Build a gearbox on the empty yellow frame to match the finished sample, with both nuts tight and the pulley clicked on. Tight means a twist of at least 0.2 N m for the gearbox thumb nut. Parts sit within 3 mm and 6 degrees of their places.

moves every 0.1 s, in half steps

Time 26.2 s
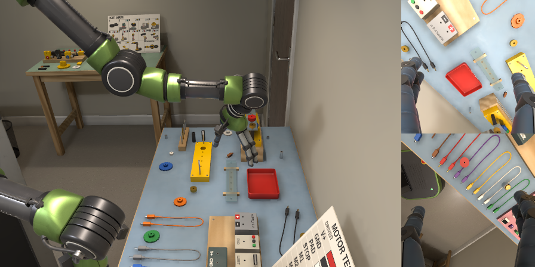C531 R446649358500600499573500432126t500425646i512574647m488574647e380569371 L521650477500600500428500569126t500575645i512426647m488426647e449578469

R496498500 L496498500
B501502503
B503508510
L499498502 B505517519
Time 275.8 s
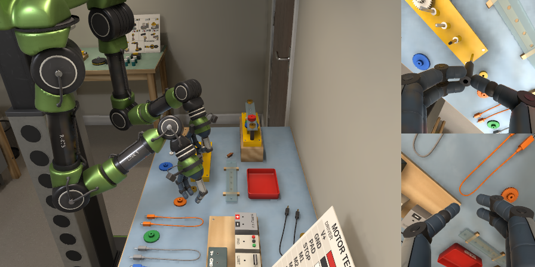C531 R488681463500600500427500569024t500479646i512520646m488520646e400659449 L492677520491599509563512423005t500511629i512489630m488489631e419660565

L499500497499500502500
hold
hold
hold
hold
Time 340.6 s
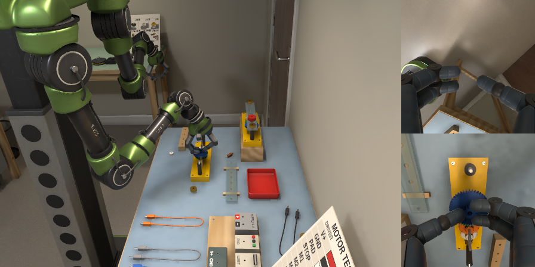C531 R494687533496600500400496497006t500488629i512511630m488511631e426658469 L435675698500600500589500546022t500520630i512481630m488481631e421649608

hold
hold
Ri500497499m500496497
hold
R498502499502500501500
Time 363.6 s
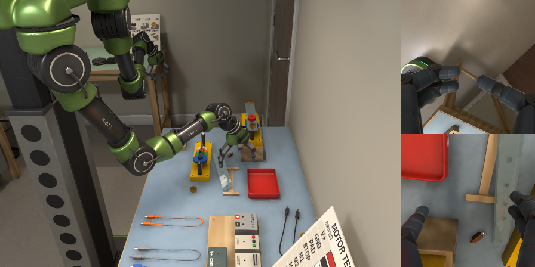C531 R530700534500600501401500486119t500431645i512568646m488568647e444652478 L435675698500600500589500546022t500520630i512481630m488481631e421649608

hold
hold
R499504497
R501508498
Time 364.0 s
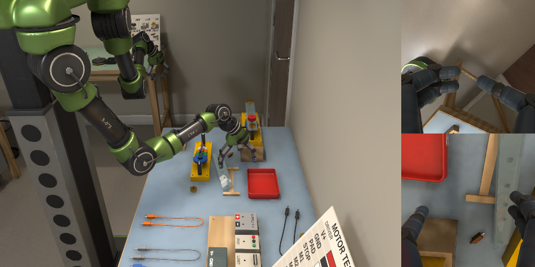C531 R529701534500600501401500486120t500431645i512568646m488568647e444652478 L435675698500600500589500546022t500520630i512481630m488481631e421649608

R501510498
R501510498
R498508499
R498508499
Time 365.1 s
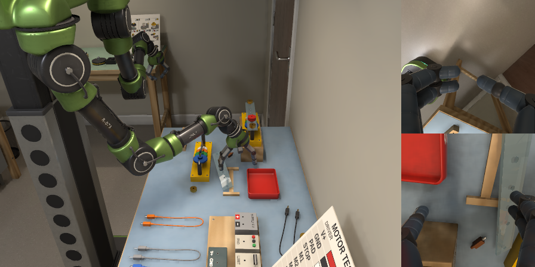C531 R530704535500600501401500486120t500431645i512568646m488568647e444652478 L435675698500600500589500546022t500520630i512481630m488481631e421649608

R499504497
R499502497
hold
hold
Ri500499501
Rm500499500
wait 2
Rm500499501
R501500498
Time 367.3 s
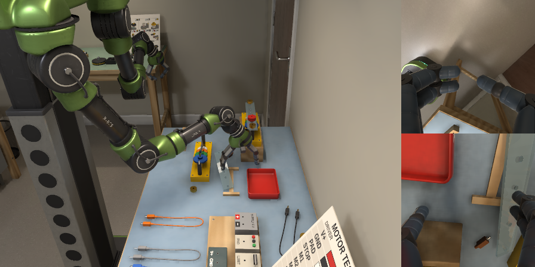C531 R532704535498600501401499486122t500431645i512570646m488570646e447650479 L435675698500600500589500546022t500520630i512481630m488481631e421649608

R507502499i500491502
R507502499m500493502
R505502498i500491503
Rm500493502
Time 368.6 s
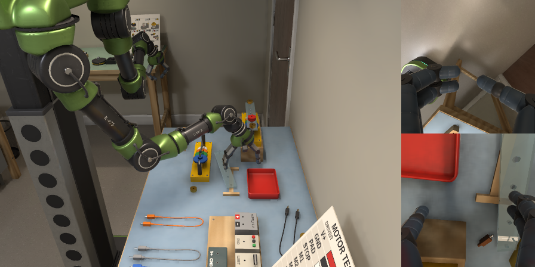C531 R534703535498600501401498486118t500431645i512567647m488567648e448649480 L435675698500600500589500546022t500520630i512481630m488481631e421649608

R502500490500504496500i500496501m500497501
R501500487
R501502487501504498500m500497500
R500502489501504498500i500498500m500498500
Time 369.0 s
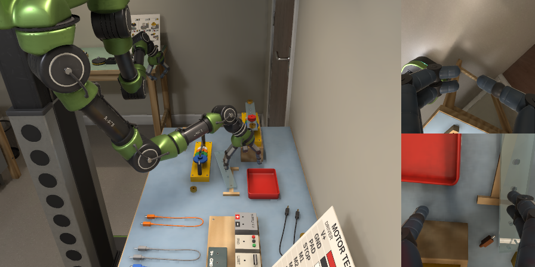C531 R534702534499600501401499488117t500431645i512565648m488566648e448650479 L435675698500600500589500546022t500520630i512481630m488481631e421649608

R500502489501504498500i500499500
R500502489499504497500i500500499m500499500
R503502488499504497500i500501500
R502502490499504497500m500500499
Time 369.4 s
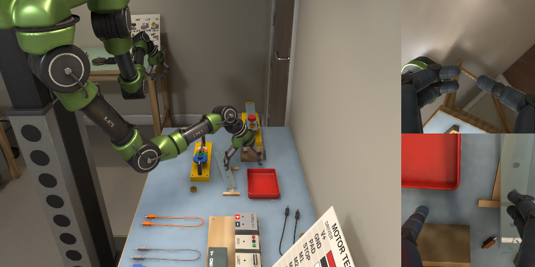C531 R535703533499600501400499491117t500431645i512565647m488566647e448650479 L435675698500600500589500546022t500520630i512481630m488481631e421649608

R502502490501504498500i500502500
R500500489501504498500
R501500487500504500500m500499501
R500500489498504499500i500501500
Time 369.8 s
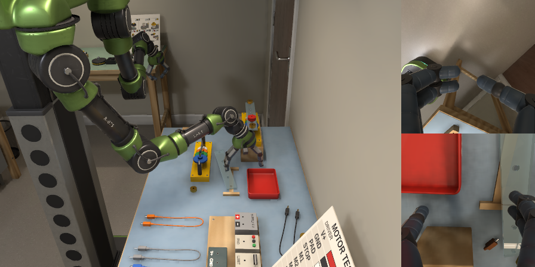C531 R535703531499600501400499493119t500431645i512567647m488567646e448650479 L435675698500600500589500546022t500520630i512481630m488481631e421649608

R502500490499504497500m500500501
R502502490499504497500
R502502490501504498500
R501500492
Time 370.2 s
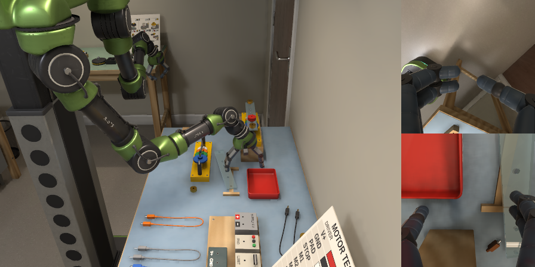C531 R536703530499600501400500496120t500431645i512568647m488569646e448650478 L435675698500600500589500546022t500520630i512481630m488481631e421649608

R501500494m500497501
hold
hold
Rm500496501
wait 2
R499496497m500496501
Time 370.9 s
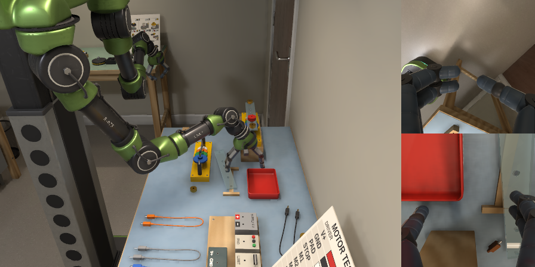C531 R536703529499600501400499496120t500431645i512568647m488569646e448650478 L435675698500600500589500546022t500520630i512481630m488481631e421649608

R499494497
R498488499
R498480499m500499500
R497472501500502500500m500502500
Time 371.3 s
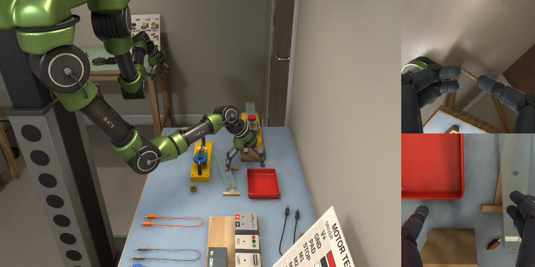C531 R536701529500600501400500496118t500431645i512568647m488566647e448650478 L435675698500600500589500546022t500520630i512481630m488481631e421649608

R498470499
R498476499
hold
hold
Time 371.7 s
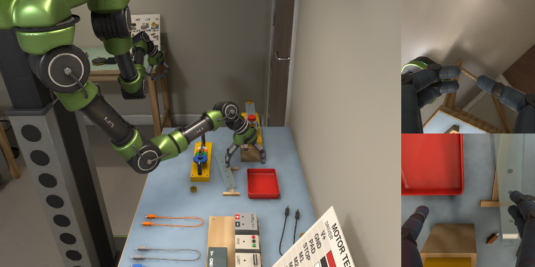C531 R536697529500600501400500497120t500431645i512568647m488568647e448650478 L435675698500600500589500546022t500520630i512481630m488481631e421649608

hold
hold
R490498498500496500500t500506500i500495499m500495499
R477498497502494501500t500512500i500489499m500489499
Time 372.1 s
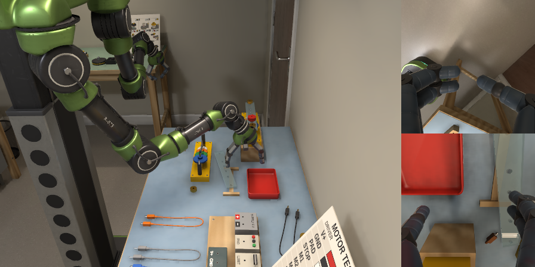C531 R536697529500600501400500496113t500434646i512565647m488565647e448650478 L435675698500600500589500546022t500520630i512481630m488481631e421649608

R463498494504492502500t500512500i500489500m500489500
R453496492504492502500t500512500i500488500m500488500
R448496490504490502500t500512500i500488500m500488500
R445496491504490502500t500512500i500488500m500488500
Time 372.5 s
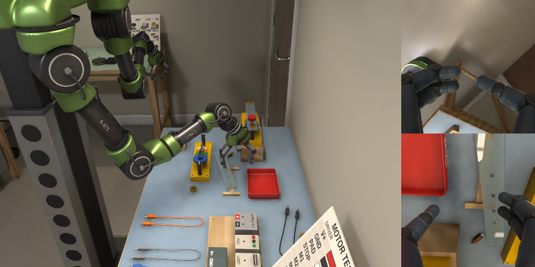C531 R528697528499600503400499491083t500450646i512550647m488550647e443653475 L435675698500600500589500546022t500520630i512481630m488481631e421649608

R445498491504492502500t500512500i500488500m500488500
R446502493504492502500t500512500i500488500m500488500
R459512495502492501500t500501500i500499500m500499500
R471520496502492501500t500505500i500496500m500496500
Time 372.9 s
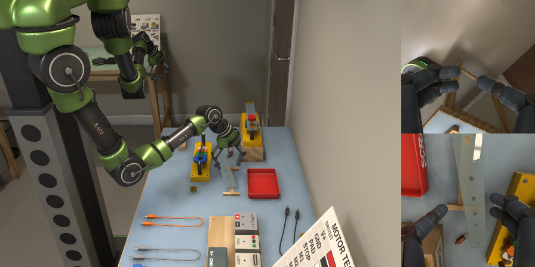C531 R520698527498600504401499486064t500460646i512540647m488540647e436656470 L435675698500600500589500546022t500520630i512481630m488481631e421649608

R486522498502494501500i500497500m500497500
R492520499t500505500i500495500m500495500
Rt500503500i500495500m500495500
R499504497t500504500i500497500m500497500
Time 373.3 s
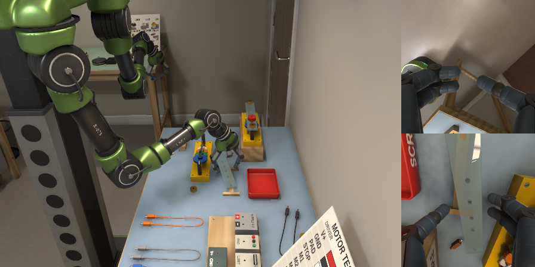C531 R518701527497600505401498484054t500464646i512535647m488536647e434656469 L435675698500600500589500546022t500520630i512481630m488481631e421649608

Rt500501500i500498500m500498500
hold
hold
R498506499497500501500
R499512502494498499500
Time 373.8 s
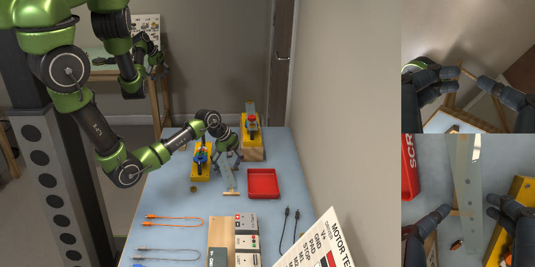C531 R518702527497600504401498484052t500465646i512535647m488535647e434656469 L435675698500600500589500546022t500520630i512481630m488481631e421649608

R499514502494498499500
R499514502494498499500
R497512501
R498510499
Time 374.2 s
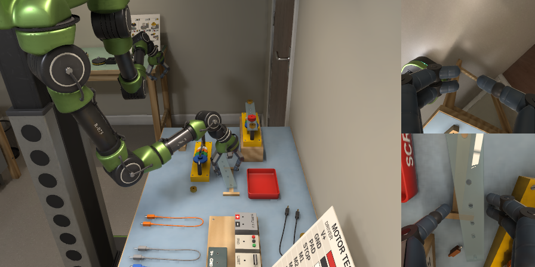C531 R519704528497600501402497483052t500465646i512535647m488535647e435656470 L435675698500600500589500546022t500520630i512481630m488481631e421649608

R498506499
hold
R498500499
R498500499
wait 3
Rt500505500i500495500m500495500
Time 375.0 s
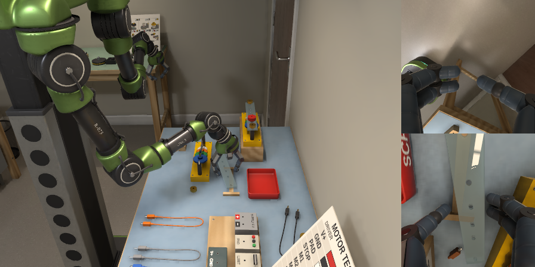C531 R519705528497600501402498483052t500465646i512535647m488535647e435656471 L435675698500600500589500546022t500520630i512481630m488481631e421649608

hold
Rt500505500i500495500m500495500
Rt500505500i500495500m500495500
Rt500506500i500495500m500495500
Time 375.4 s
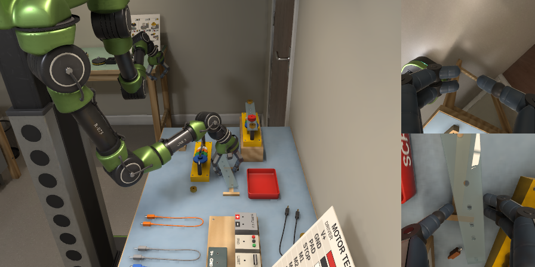C531 R519705528497600501402498483042t500471646i512529647m488529647e435656471 L435675698500600500589500546022t500520630i512481630m488481631e421649608

Rt500506500i500495500m500495500
Rt500501500i500495500m500499500
Rt500503499i500498499m500497499
Rt500507498i500496499m500495499
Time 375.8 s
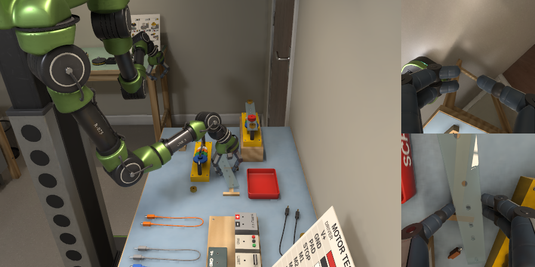C531 R519705528497600501402498483037t500473646i512526647m488528647e435656471 L435675698500600500589500546022t500520630i512481630m488481631e421649608

Rt500509497i500495498m500493498
Ri500494498
Rt500508498i500493498m500493498
hold
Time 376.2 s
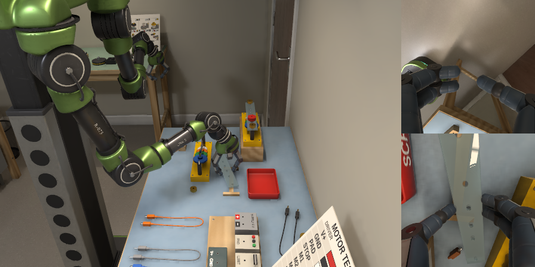C531 R519705528497600501402498483036t500474645i512526646m488527647e435656471 L435675698500600500589500546022t500520630i512481630m488481631e421649608

hold
R500498496
R500496491500502500500
R501496487
R501496483
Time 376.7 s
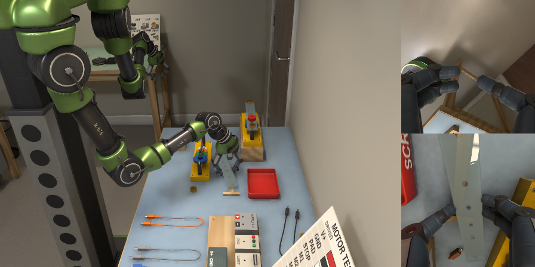C531 R519705527497600501401497484036t500474645i512526646m488527647e435656470 L435675698500600500589500546022t500520630i512481630m488481631e421649608

R501498483500502500500
R500498480
R501498483500502500500
R501498483500502500500
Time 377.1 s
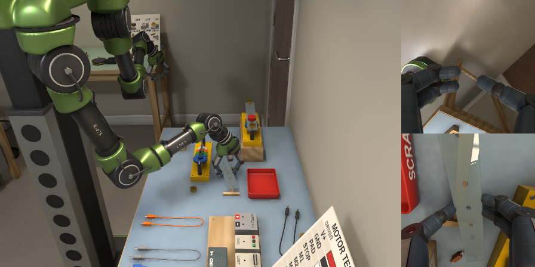C531 R519705524497600501401497485036t500474645i512526646m488527647e434656469 L435675698500600500589500546022t500520630i512481630m488481631e421649608

R501498483
R501500483500504500500
R502498481
R502498481501506498500
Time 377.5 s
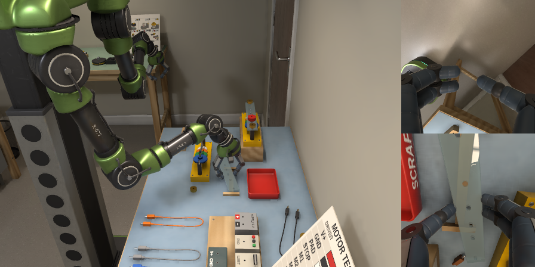C531 R520705521497600501401497486036t500474645i512526646m488527647e434657468 L435675698500600500589500546022t500520630i512481630m488481631e421649608

R502498481501508498500
R501498483500510500500
R500498485500510500500
R500498485500512500500
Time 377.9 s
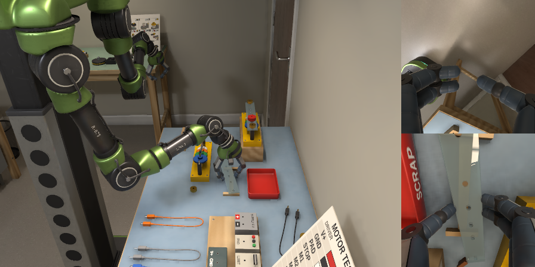C531 R520705518498600501400498491036t500474645i512526646m488527647e433657467 L435675698500600500589500546022t500520630i512481630m488481631e421649608

R499500487500512500500
R501498487500512500500
R500498489500512500500
R500498489500512500500
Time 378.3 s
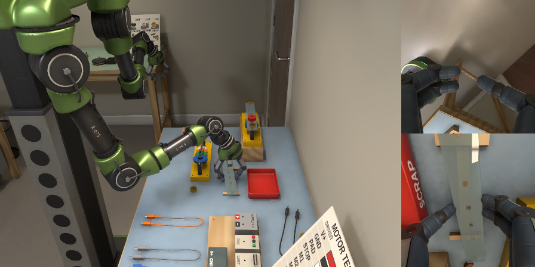C531 R521705516498600501400498499036t500474645i512526646m488527647e433657467 L435675698500600500589500546022t500520630i512481630m488481631e421649608

R500500489500512500500
R502498490500512500500
R502498490500510500500
R501496492500508500500
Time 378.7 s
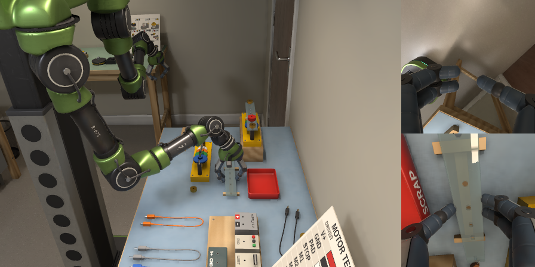C531 R521705515497600501400497506036t500474645i512526646m488527647e434657467 L435675698500600500589500546022t500520630i512481630m488481631e421649608

R499498493500506500500
R498498495500506500500
hold
hold
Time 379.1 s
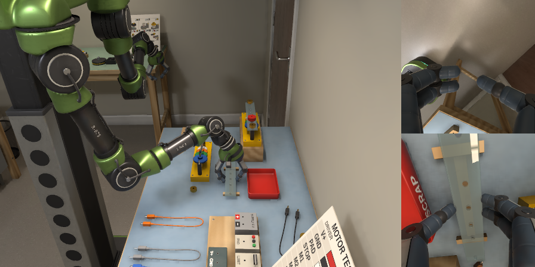C531 R521705514497600501400497509036t500474645i512526646m488527647e434657467 L435675698500600500589500546022t500520630i512481630m488481631e421649608

hold
R498500499
R498502499503500499500
hold
R498502499505500498500
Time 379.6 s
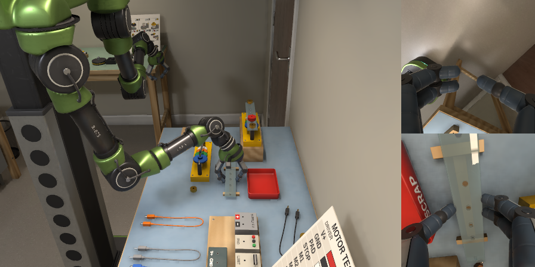C531 R521705514498600502400497510036t500474645i512526646m488527647e433657467 L435675698500600500589500546022t500520630i512481630m488481631e421649608

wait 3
Rt500506499i500495499m500495499
Rt500502500i500498500m500498500
Rt500499500i500501500m500501500
Rt500498500i500502500m500502500
Rt500497500i500504500m500503500
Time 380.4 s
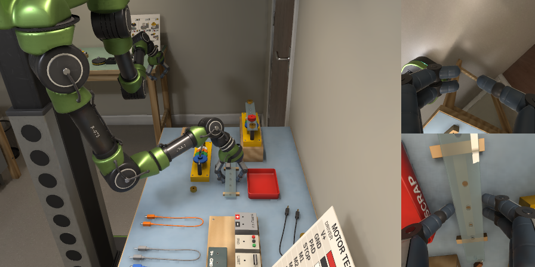C531 R521705514498600504400498509039t500472646i512528647m488528647e433657466 L435675698500600500589500546022t500520630i512481630m488481631e421649608

Rt500496500i500504500m500504500
Rt500495500i500504500
hold
hold
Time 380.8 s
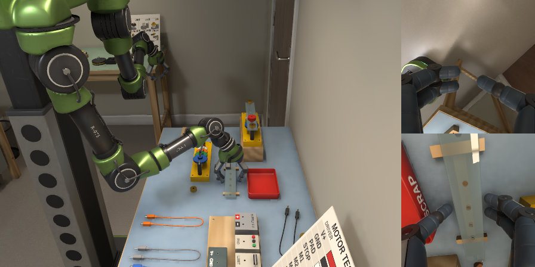C531 R521705514498600504400498509048t500467646i512532647m488532647e433657466 L435675698500600500589500546022t500520630i512481630m488481631e421649608

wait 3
R498498504499498502500
R500498511497498501500
R501498518497496501500
R500498520496496500500
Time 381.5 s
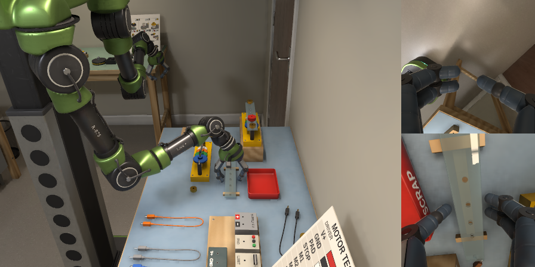C531 R521705516498600503400497508048t500467646i512532647m488532647e434657467 L435675698500600500589500546022t500520630i512481630m488481631e421649608

R501496518
R500496515497498501500
hold
R498500504
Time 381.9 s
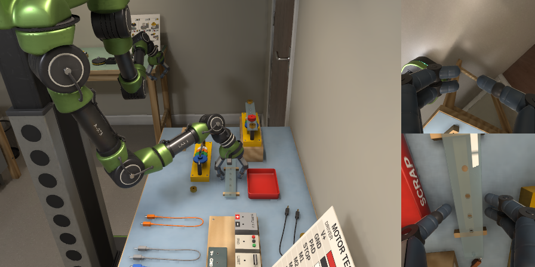C531 R522705519497600501400497507048t500467646i512532647m488532647e436656469 L435675698500600500589500546022t500520630i512481630m488481631e421649608

hold
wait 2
Rt500505500i500495500m500495500
hold
Rt500505500i500495500m500495500
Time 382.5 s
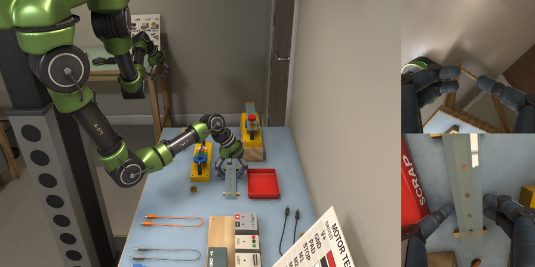C531 R522705519497600501400497507042t500470646i512529647m488529647e436656470 L435675698500600500589500546022t500520630i512481630m488481631e421649608

Rt500505500i500495500m500495500
Rt500505500i500495500m500495500
Rt500501500i500499500m500499500
Rt500504499i500498499m500497499
Rt500507497i500495498m500494498
Rt500508497
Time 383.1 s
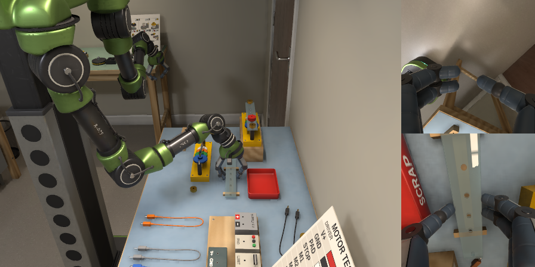C531 R522705519497600501400497507036t500473646i512527646m488526647e436656470 L435675698500600500589500546022t500520630i512481630m488481631e421649608

Rt500508498i500494499m500493499
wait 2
R498496499m500493498
R498492499
R498488499
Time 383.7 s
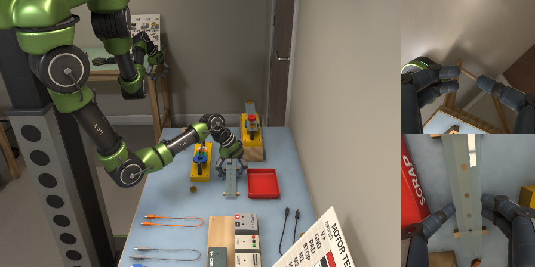C531 R522705519497600501400497507036t500473645i512526647m488526647e436656470 L435675698500600500589500546022t500520630i512481630m488481631e421649608

R498484499
R498480499
R498476499
R498476499
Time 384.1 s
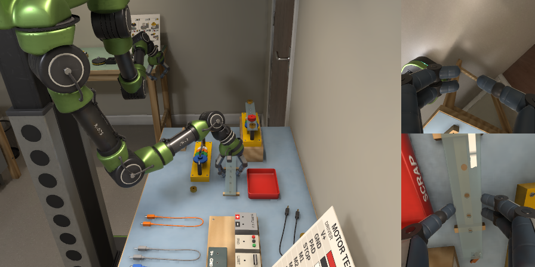C531 R522702519497600501400497507036t500473645i512526647m488526647e436656470 L435675698500600500589500546022t500520630i512481630m488481631e421649608

R499476497
R499478497
R499480497
hold
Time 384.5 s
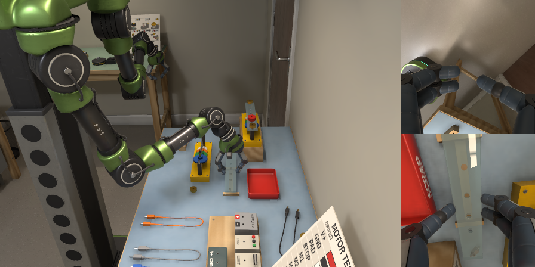C531 R522698519497600501400497507036t500473645i512526647m488526647e436656470 L435675698500600500589500546022t500520630i512481630m488481631e421649608

hold
hold
hold
R498494499
R497488501
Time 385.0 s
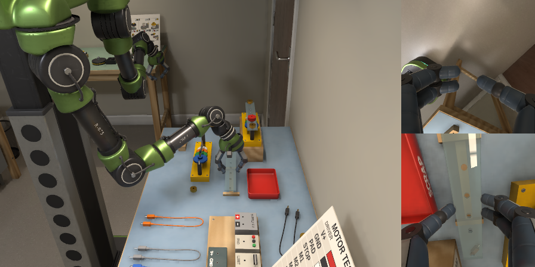C531 R522697519497600501400497507036t500473645i512526647m488526647e437656470 L435675698500600500589500546022t500520630i512481630m488481631e421649608

R497482501
R495478502
R495476502
R495474502
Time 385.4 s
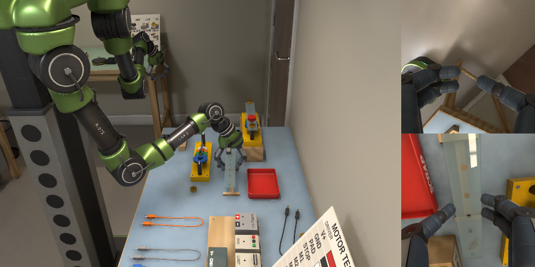C531 R521694520497600501400497507036t500473645i512526647m488526647e437656470 L435675698500600500589500546022t500520630i512481630m488481631e421649608

R497474503
R497474503
R496474505
R495474506500498500500
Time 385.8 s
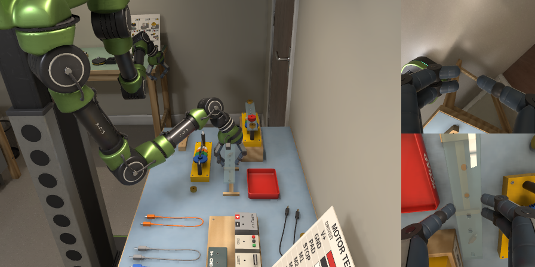C531 R521690521497600501400497507036t500473645i512526647m488526647e438655471 L435675698500600500589500546022t500520630i512481630m488481631e421649608

R494476508
R493478510
R492480514
R491480516
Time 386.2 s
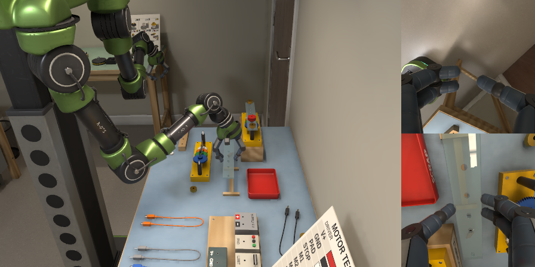C531 R520686523497600501400497506036t500473645i512526647m488526647e438655473 L435675698500600500589500546022t500520630i512481630m488481631e421649608

R492480518
R492480518
R492482518
R490484517
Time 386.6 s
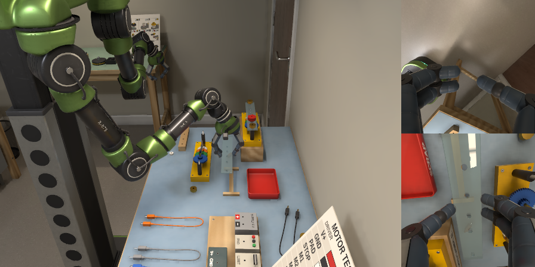C531 R519683526497600501400497506036t500473645i512526647m488526647e439654475 L435675698500600500589500546022t500520630i512481630m488481631e421649608

R491486516
R492488514
R493492510
R495494506
